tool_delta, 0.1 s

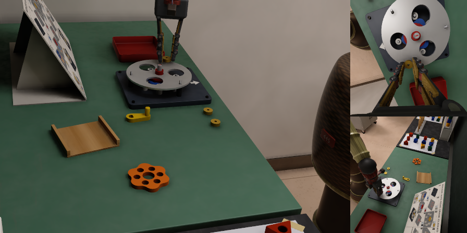R 29 613 1398, 0 100 1, -100 0 -5, 23. Camera 693, 4 51 86, 100 -9 0

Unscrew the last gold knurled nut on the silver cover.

R502499501500500442492
